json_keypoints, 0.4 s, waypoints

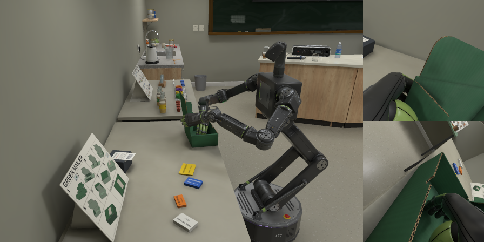R 495 -42 816, 32 3 -95, -4 100 2, 89, tips 15 -5 124, 21 99 124, 4 99 125, -12 99 121, -27 97 106. L 595 65 975, 9 -88 -47, -100 -10 0, 48, tips 15 -4 124, 21 -67 125, 4 -67 125, -12 -66 122, -27 -72 109. Base. Camera 819 1643 1610, -11 -92 -38, -99 12 -1
{"right": {"points": [457.1, -45.4, 930.1, 497.7, -96.5, 815.5, 493.2, 12.8, 817.4], "thumb": [14.7, -5.4, 124.2], "index": [20.9, 99.4, 124.5], "middle": [3.9, 98.6, 125.4], "ring": [-12.5, 98.7, 121.4], "little": [-27.3, 97.3, 105.9]}, "left": {"points": [584.6, 170.7, 1031.1, 561.5, 61.8, 975.0, 628.8, 68.5, 975.0], "thumb": [14.7, -4.4, 124.4], "index": [20.9, -67.0, 125.2], "middle": [4.3, -67.2, 125.0], "ring": [-12.5, -66.3, 121.7], "little": [-27.2, -72.1, 108.9]}, "base": [0.0, 0.0, 0.000]}

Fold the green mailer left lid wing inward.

{"right": {"points": [458.0, -46.3, 917.3, 496.4, -89.6, 802.1, 492.6, 4.7, 804.1], "thumb": [18.7, 5.9, 126.1], "index": [22.9, 95.4, 126.4], "middle": [3.9, 98.7, 125.4], "ring": [-12.4, 98.9, 121.4], "little": [-27.9, 98.4, 105.3]}, "left": {"points": [580.6, 168.8, 1028.7, 561.3, 60.2, 972.6, 621.3, 66.3, 972.6], "thumb": [14.8, -5.5, 124.4], "index": [20.9, -59.7, 125.3], "middle": [4.4, -60.7, 125.1], "ring": [-12.5, -58.2, 121.7], "little": [-27.2, -64.0, 108.9]}, "base": [-0.5, 0.0, 0.000]}
